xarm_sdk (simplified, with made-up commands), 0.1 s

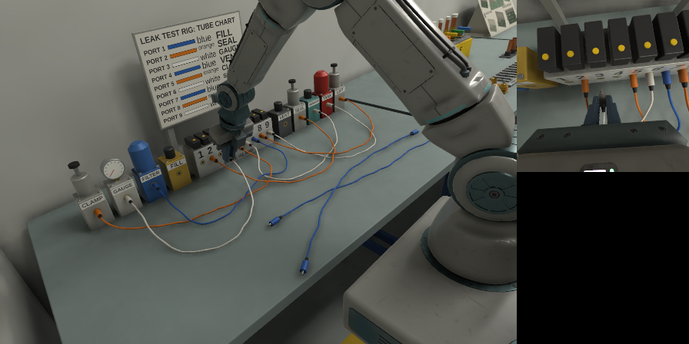R 674 67 909, 42 -3 -91, -6 -100 0, 11. Base. Camera -41 506 1353, 68 -51 -52, -65 -75 -12
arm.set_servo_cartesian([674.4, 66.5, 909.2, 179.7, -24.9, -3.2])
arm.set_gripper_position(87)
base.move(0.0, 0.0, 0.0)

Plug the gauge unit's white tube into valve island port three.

arm.set_servo_cartesian([682.6, 65.9, 907.1, 180.1, -25.3, -2.2])
arm.set_gripper_position(0)
base.move(0.2, 0.0, 0.0)
